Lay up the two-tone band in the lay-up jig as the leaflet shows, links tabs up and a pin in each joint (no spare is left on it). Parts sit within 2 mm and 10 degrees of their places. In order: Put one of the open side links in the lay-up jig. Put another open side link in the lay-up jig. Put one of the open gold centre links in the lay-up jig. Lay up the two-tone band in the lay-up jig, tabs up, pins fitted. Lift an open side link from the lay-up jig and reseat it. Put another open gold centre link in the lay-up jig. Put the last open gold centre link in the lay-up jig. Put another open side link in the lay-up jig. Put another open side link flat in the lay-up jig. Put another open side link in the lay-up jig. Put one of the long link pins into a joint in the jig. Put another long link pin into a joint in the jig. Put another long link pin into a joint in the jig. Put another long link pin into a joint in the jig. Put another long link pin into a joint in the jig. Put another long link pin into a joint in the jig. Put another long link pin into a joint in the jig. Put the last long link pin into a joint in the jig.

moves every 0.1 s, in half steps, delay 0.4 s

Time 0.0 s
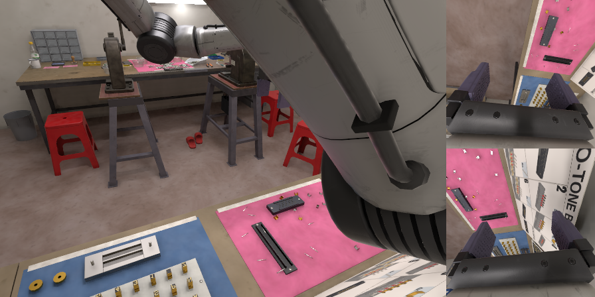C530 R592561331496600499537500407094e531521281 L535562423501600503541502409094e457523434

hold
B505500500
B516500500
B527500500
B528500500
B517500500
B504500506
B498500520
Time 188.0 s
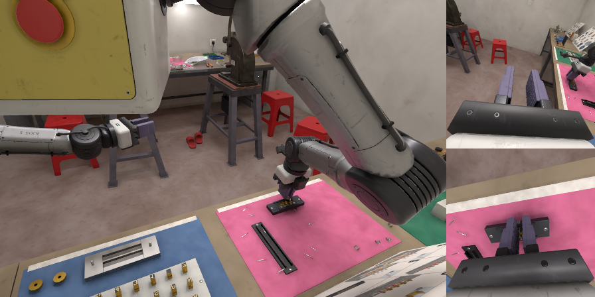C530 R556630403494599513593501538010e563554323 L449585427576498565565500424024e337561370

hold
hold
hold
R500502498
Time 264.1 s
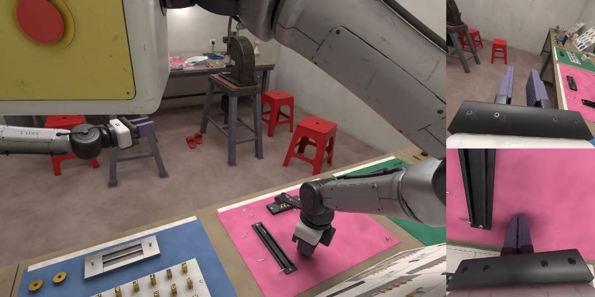C530 R559633354503600497568500573001e568531298 L449585427576498565565500424024e337561370

R499490572500516500500
R497494574500514500500
R497498574500514500500
R497498576500516500500
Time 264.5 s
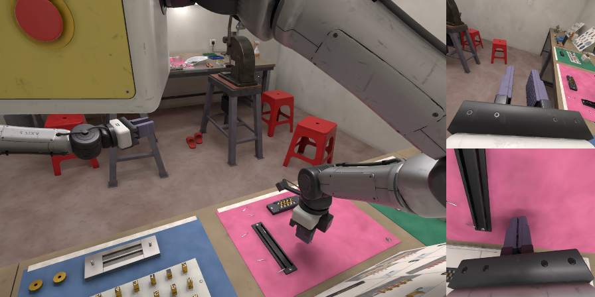C530 R559628362502600497575500566001e568532299 L448585427576498565565500424024e337561370

R495500574500516500500
R497502574500516500500e486546549
R497502572500516500500
R497502566500516500500
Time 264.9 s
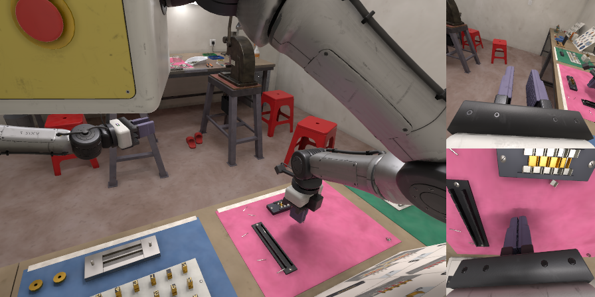C530 R558627377502600497582500557001e569540308 L449585427576498565565500424024e337561370

R496504556500516500500
R498506538500514500500
R499508520500512500500
R500510508
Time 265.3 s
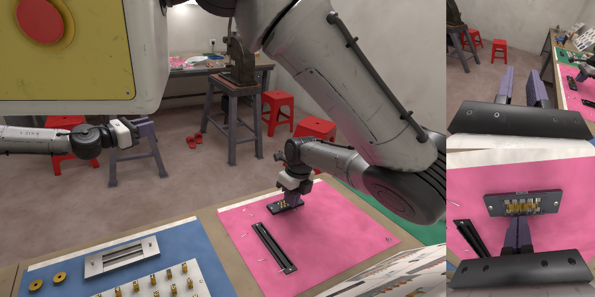C530 R557628393501600496589500546001e566549319 L448585427576498565565500424024e337561370

R500510502
R500506500
R502504500
hold
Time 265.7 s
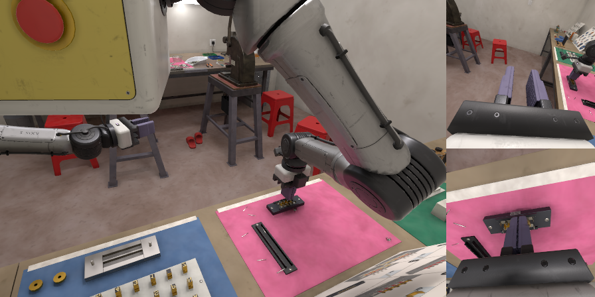C530 R557629400501600496593501537001e564554326 L449585427576498565565500424024e337561370

R500502500
hold
hold
R500502500
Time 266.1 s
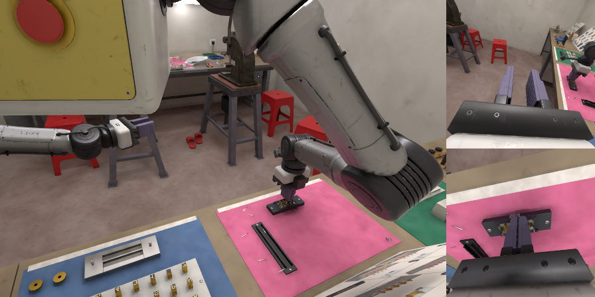C530 R557630400501600496593500537001e563555326 L449585427576498565565500424024e337561370

R500504500
R500504498
hold
R500502500
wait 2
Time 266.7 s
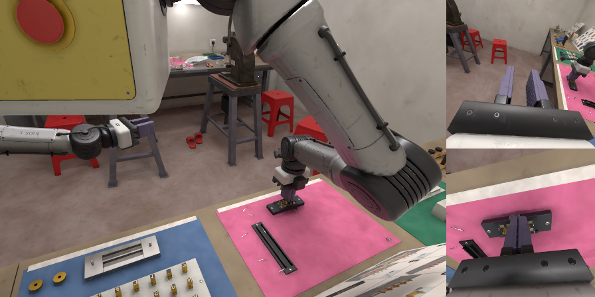C530 R557631400501600496593500537001e563555326 L449585427576498565565500424024e337561370

hold
hold
hold
R500498498
hold
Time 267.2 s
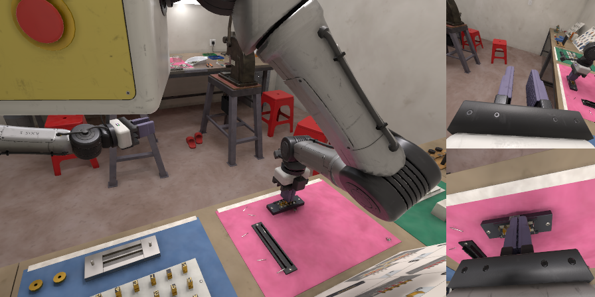C530 R557631400501600496593500537001e563555326 L449585427576498565565500424024e337561370

R502500500
hold
hold
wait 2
R500500500500500500514
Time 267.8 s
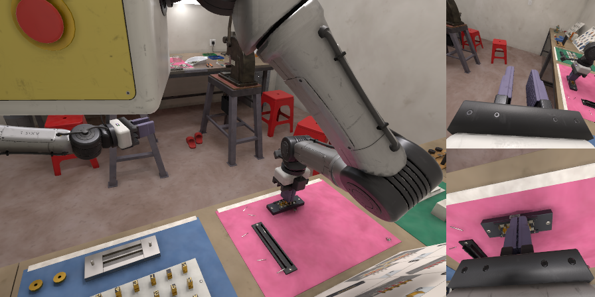C530 R557631399501600496593500537001e563555326 L449585427576498565565500424024e337561370

R500500500500500500511
hold
hold
hold
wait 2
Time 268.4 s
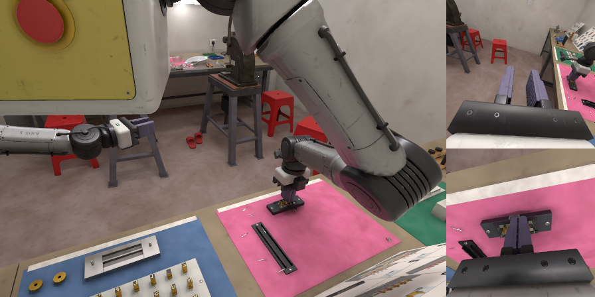C530 R557631400501600496593500537004e563555326 L449585427576498565565500424024e337561370

hold
R498498502
R496496506500500500497
R493496516500500500507
R491498526500500500497
R489500526
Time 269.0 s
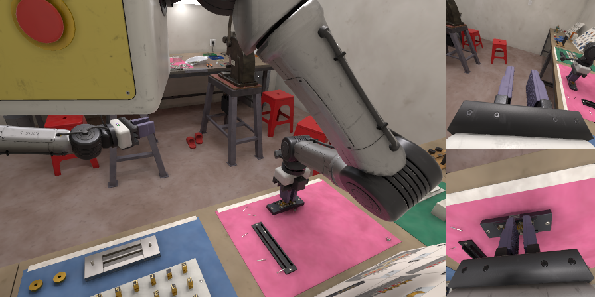C530 R557631400501600496593500537012e563555326 L449585427576498565565500424024e337561370

R491502516500500500497
R496502506
hold
R500504500500500500497
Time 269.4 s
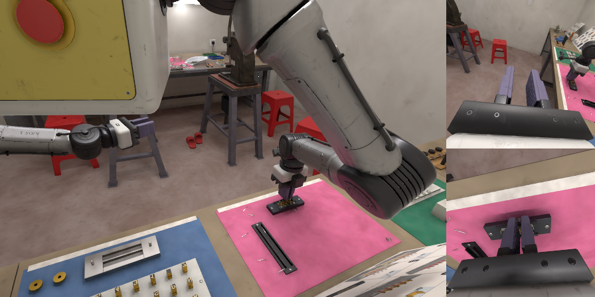C530 R556631403501600496593500537009e562556329 L449585427576498565565500424024e337561370

R500508502
R500508500
R500504500500500500507
R500502500500500500490
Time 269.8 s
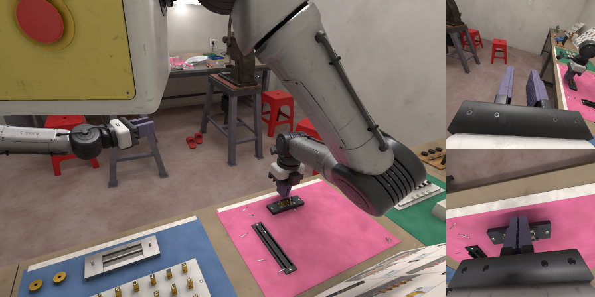C530 R555631405501600496593500537001e562557331 L449585427576498565565500424024e337561370

hold
R500502500
hold
R500500500
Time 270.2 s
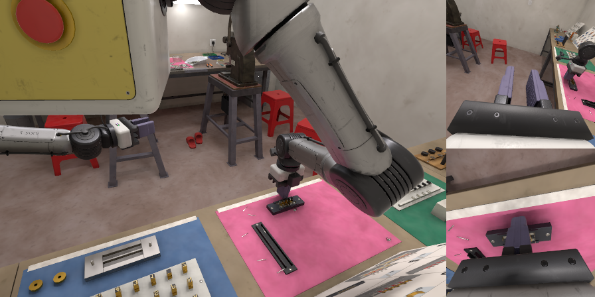C530 R555632405501600496593500537000e561558331 L449585427576498565565500424024e337561370

hold
hold
hold
hold
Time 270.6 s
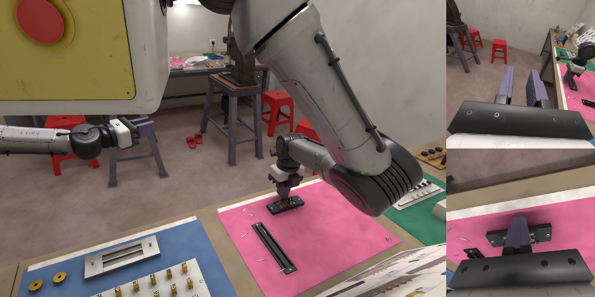C530 R555633405501600496593500537000e561558331 L449585427576498565565500424024e337561370

hold
R502502498
hold
R502500498
hold
R500500498
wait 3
